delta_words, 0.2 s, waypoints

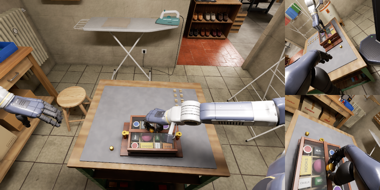R 47 579 312, -4 100 3, -86 -5 52, 18, tips 15 32 124, 23 64 125, 6 64 124, -10 43 56, -22 42 51. L -397 487 283, 0 100 0, -100 0 -6, 96, tips 15 12 123, 21 -106 124, 4 -106 125, -13 -107 122, -28 -104 102. Base. Camera 698, 0 74 67, 100 0 0

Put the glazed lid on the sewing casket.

R down 4 close 15t502518493i498488496m500493497r500499500l501500500 L right 0 B500500500
